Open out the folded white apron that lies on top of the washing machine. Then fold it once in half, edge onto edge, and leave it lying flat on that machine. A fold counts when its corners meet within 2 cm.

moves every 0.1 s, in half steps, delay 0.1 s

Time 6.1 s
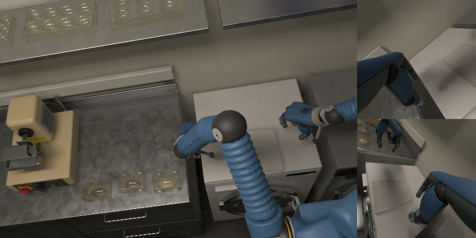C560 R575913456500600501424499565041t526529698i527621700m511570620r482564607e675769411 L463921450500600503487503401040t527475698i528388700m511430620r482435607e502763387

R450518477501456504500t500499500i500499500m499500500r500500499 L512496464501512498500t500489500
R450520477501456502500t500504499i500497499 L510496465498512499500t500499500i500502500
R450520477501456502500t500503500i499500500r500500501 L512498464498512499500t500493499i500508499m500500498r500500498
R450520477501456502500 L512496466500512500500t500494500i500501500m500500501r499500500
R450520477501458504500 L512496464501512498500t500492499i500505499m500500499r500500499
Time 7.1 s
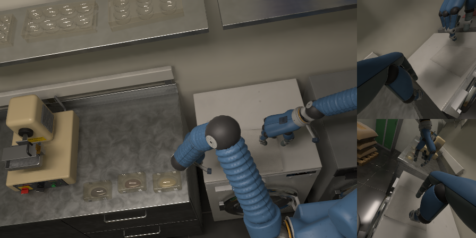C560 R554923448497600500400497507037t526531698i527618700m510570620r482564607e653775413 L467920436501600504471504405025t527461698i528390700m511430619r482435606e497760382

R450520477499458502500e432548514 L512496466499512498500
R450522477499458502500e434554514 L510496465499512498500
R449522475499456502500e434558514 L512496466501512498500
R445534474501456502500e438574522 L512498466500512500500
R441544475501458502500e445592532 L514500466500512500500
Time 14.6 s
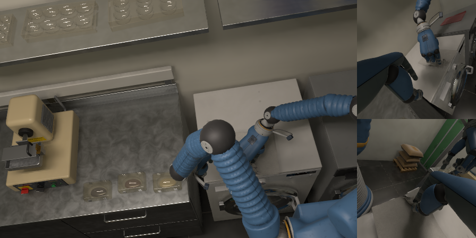C560 R526951437497600497419496441000t527558699i531584701m511571602r482568591e630821428 L473921422502600504452504412025t527461698i528390700m511430619r482435606e493759378

R512456508500502500500r500501499
R514454510500504500500
R519450512500508500500
R521450514500508500500
R519456514498508499500
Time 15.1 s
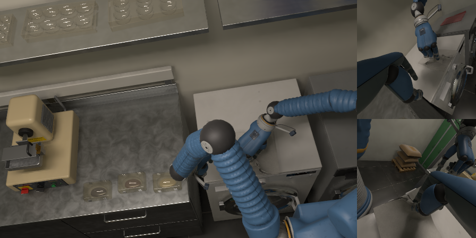C560 R528942439496600498418496443000t527558699i531584701m511572601r481569590e633814427 L473921422502600504452504412025t527461698i528390700m511430619r482435606e493759378

R514466510498506499500
R509478507
R506488502
R504494499500500500500
R503498497
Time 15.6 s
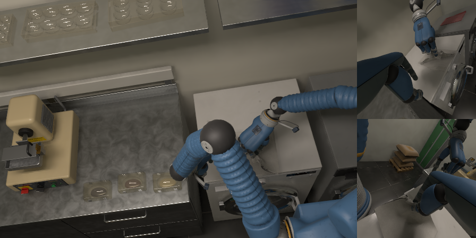C560 R530937442496600497416496446000t527558699i531584701m511572601r481569590e637809427 L473921422502600504452504412025t527461698i528390700m511430619r482435606e493759378

hold
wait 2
R507480504499502502500
R512464510
R518440518499506504500
R521426521496506505500
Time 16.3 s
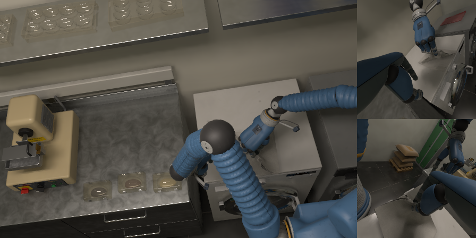C560 R531934443495600498415495447000t527558699i531584701m511572601r481569590e639806427 L473921422502600504452504412025t527461698i528390700m511430619r482435606e493759378

R522416525496508507500
R523410529496508507500e530472498
R525412528495508505500
R525410530494508507500
R523408527494506507500
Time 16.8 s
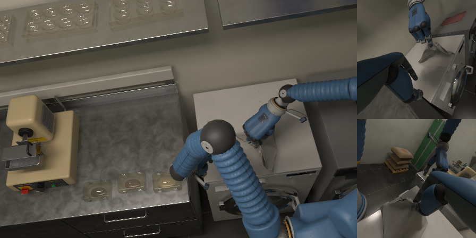C560 R535918448491599496413490452000t527558699i531584701m511572601r481569590e647798426 L473921422502600504452504412025t527461698i528390700m511430619r482435606e493759378

R521402527495506509500
R518394526493506510500
R516388525492508514500
R516384523491506516500
R514382523491506518500
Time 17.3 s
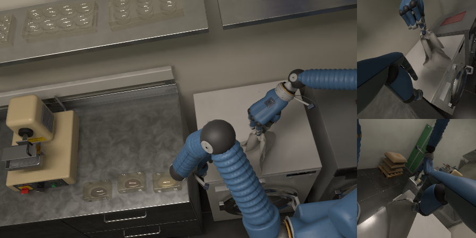C560 R538897454483598492411482457000t527558699i531584701m511572601r481569590e658791425 L473921422502600504452504412025t527461698i528390700m511430619r482435606e493759378

R515380521491506518500e537492500
R513382520490506520500e533494501
R512382518490506520500
R511384520490504520500
R509386513491504518500
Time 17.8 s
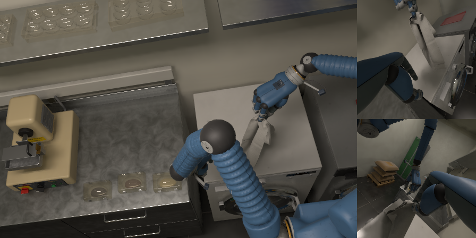C560 R540871459469594488413467463000t527558699i531584701m511572601r481569590e669787424 L473921422502600504452504412025t527461698i528390700m511430619r482435606e493759378

R509390511491504518500
R507390506493504519500
R507392506492504521500
R505394505492504521500
R507400506493506519500
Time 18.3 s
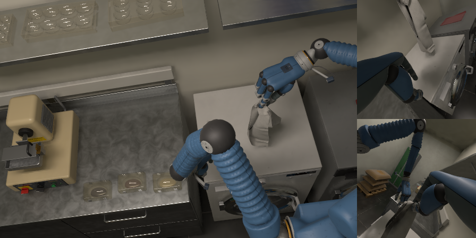C560 R540847462456588483418453468000t527558699i531584701m511572601r481569590e677785423 L473921422502600504452504412025t527461698i528390700m511430619r482435606e493759378

R507414504494504515500
R506430502494504513500
R504458499
hold
R502494499499500502500
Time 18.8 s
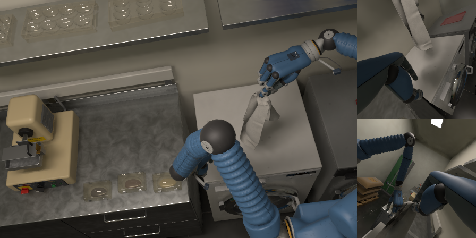C560 R541830463447582481422443473000t527559699i531584701m511572601r481569590e682783422 L473921422502600504452504412025t527461698i528390700m511430619r482435606e493759378

hold
hold
hold
hold
R504496495
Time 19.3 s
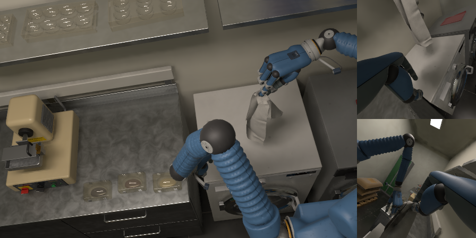C560 R540830463446582481423443473000t527559699i531584701m511572601r481569590e682784422 L473921422502600504452504412025t527461698i528390700m511430619r482435606e493759378

hold
hold
hold
hold
hold
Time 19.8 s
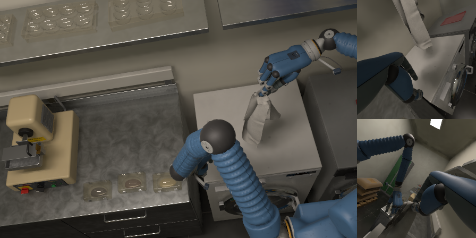C560 R540829463446582481423443473000t527559699i531584701m511572601r481569590e683784422 L473921422502600504452504412025t527461698i528390700m511430619r482435606e493759378

hold
hold
hold
hold
hold
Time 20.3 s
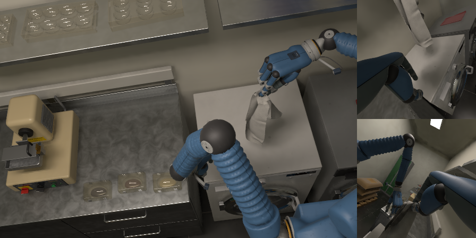C560 R540829463446582481423443473000t527559699i531584701m511572601r481569590e683784422 L473921422502600504452504412025t527461698i528390700m511430619r482435606e493759378

hold
hold
hold
hold
hold
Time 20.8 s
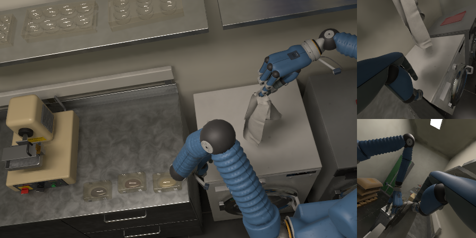C560 R540829463446582481423443473000t527559699i531584701m511572601r481569590e683784422 L473921422502600504452504412025t527461698i528390700m511430619r482435606e493759378

hold
hold
hold
hold
hold
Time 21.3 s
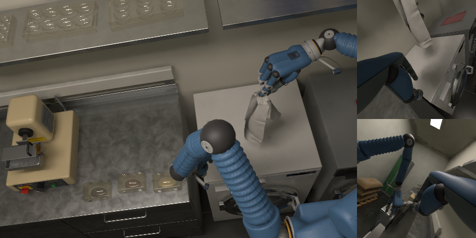C560 R540829463446582481423443473000t527559699i531584701m511572601r481569590e683784422 L473921422502600504452504412025t527461698i528390700m511430619r482435606e493759378

hold
hold
hold
hold
R506496502500504500500 L513494506503506505500t500502500i499497500
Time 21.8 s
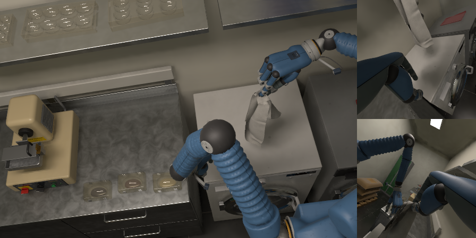C560 R540829463446582481423443473000t527559699i531584701m511572601r481569590e683784422 L473921422502600504452504412025t527461698i528390700m511430619r482435606e493759378

R505496505500510500500 L523492513507512510500
R507494512500516500500 L540490522511518520500
R508494517502520501500 L549488526514522525500
R507494521502522501500 L554486530517526528500
R504494522502524501500 L557486535519530526500
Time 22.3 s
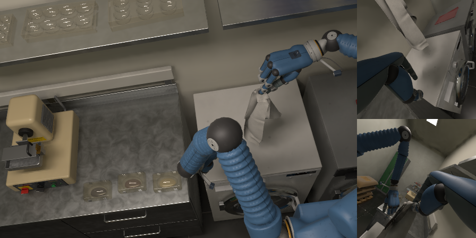C560 R541829466445582486420443480000t527559699i531584701m511572601r481569590e685782421 L478920427492599510443503418028t526463698i527388700m511430619r482435606e498757378

R502494521501526502500 L555488534522530525500
R502494523501526502500 L555490534524532524500
R504494522502526501500e508484486 L555490532525530522500
R504492522500526500500e504482485 L555490532527530522500
R504492522500526500500e502482486 L555490534527530520500
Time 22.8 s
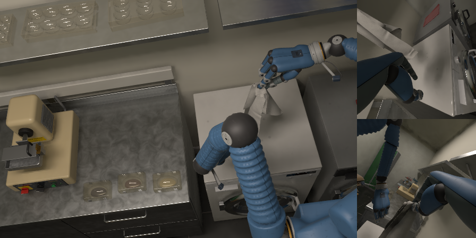C560 R541829473443582497418443497000t527559699i531584701m511572601r481569590e691777416 L490918437476592532424503435028t527463698i527388700m511430619r482435606e511755381

R504492522502526501500 L553490534527532520500
R504494522502526501500 L553490534528532518500
R504494522502526501500 L553492534529532517500
R504494522502526501500 L551492531529530515500
R502494521502524501500 L549492533532530513500
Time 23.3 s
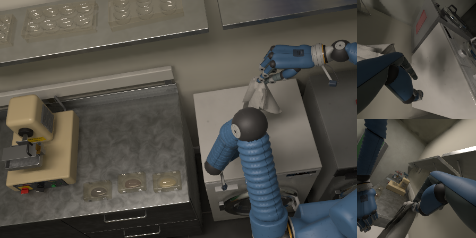C560 R541828479443582508419442513000t526559699i531584701m511572601r481569590e693773412 L501915446473579556411501455028t527463698i527388700m511430619r482435606e518758387

R502494521502524501500 L548492535532532513500
R502494521502524501500 L548494535532532511500
R502492523502526501500 L548494535533532509500
R502494521501526498500 L548494535533532507500
R502492521501526498500 L546494534533532507500
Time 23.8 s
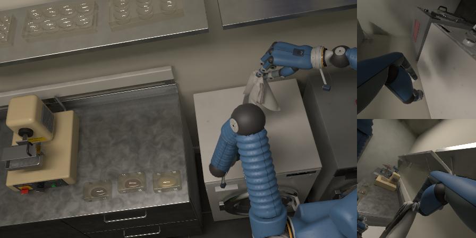C560 R541828485446582519423442528000t526559699i531584701m511572601r481569590e693769409 L511913456482561578403501477028t527463698i527388700m511430619r482435606e516766395

R502492521501524498500 L546494534534530506500
R502494521502524501500 L544494535534530504500
R502494521502524501500 L543494533532530503500
R503494518502520501500 L537496529529526502500
R502496513502516499500 L529496523523520500500
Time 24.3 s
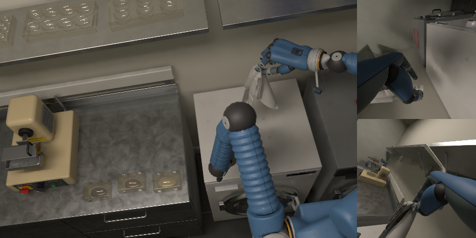C560 R541827491450582528429442540000t526559699i531584701m511572601r481569590e690765406 L520912464498541591400500497028t527463698i527388700m511430619r482435606e511774402

R503494505 L517496513513512499500
L509496505506506500500
R503494497500502500500 L504494499
R505496497
hold
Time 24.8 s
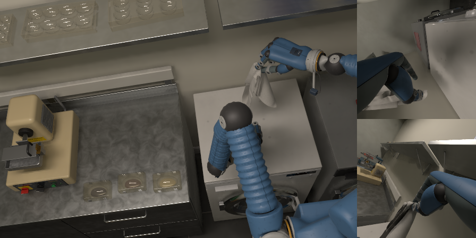C560 R541827492452582531431443544000t526559699i531584701m511572601r481569590e688763404 L524911466504534594400500505028t527463698i527388700m511430619r482435606e508779405

hold
hold
R501498498
hold
hold
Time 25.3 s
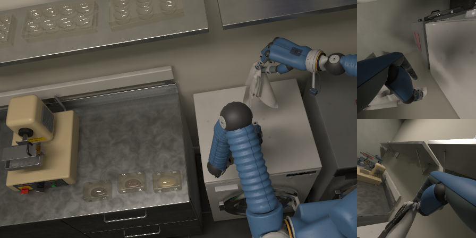C560 R541827492452582531431443544000t526559699i531584701m511572601r481569590e687763404 L524911467504534594400500504028t527463698i527388700m511430619r482435606e508779405

hold
hold
hold
hold
hold
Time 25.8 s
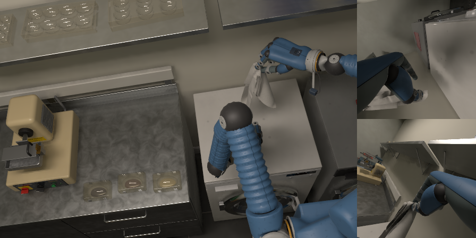C560 R541827492452582531431443544000t526559699i531584701m511572601r481569590e687763404 L524911466504534594400500504028t527463698i527388700m511430619r482435606e508779405

hold
hold
hold
hold
hold
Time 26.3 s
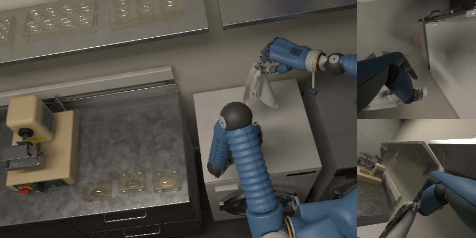C560 R541827492452582531431443544000t526559699i531584701m511572601r481569590e687763404 L524911466504534594400500504028t527463698i527388700m511430619r482435606e508779405

hold
hold
hold
hold
hold
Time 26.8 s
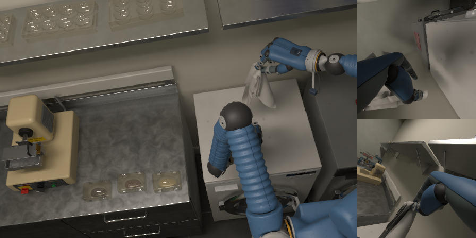C560 R541827492452582531431443544000t526559699i531584701m511572601r481569590e687763404 L524911466504534594400500504028t527463698i527388700m511430619r482435606e508779405

hold
hold
hold
hold
hold
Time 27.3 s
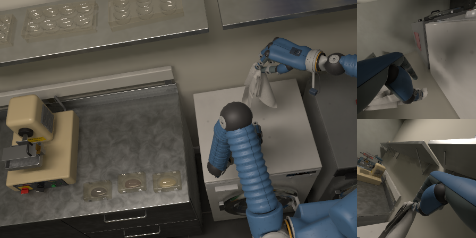C560 R541827492452582531431443544000t526559699i531584701m511572601r481569590e687763404 L524911466504534594400500504028t527463698i527388700m511430619r482435606e508779405

hold
hold
hold
hold
hold
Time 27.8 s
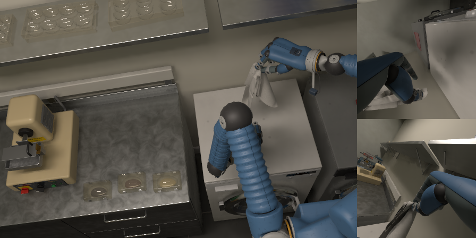C560 R541827492452582531431443544000t526559699i531584701m511572601r481569590e687763404 L524911466504534594400500504028t527463698i527388700m511430619r482435606e508779405

hold
hold
hold
hold
hold
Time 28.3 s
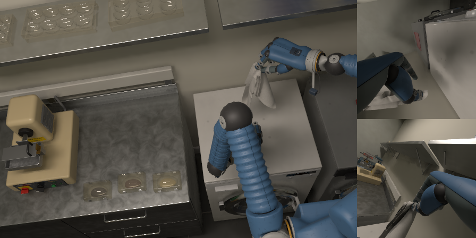C560 R541827492452582531431443544000t526559699i531584701m511572601r481569590e687763404 L524911466504534594400500504028t527463698i527388700m511430619r482435606e508779405

hold
hold
hold
hold
hold
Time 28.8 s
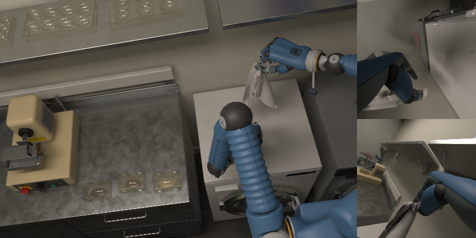C560 R541827492452582531431443544000t526559699i531584701m511572601r481569590e687763404 L524911466504534594400500504028t527463698i527388700m511430619r482435606e508779405

hold
hold
hold
hold
hold
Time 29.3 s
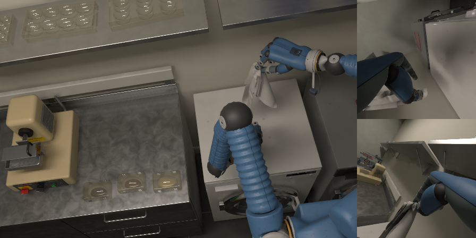C560 R541827492452582531431443544000t526559699i531584701m511572601r481569590e687763404 L524911466504534594400500504028t527463698i527388700m511430619r482435606e508779405

hold
hold
L502498499
L502500509t500495500i500504500
L502502521
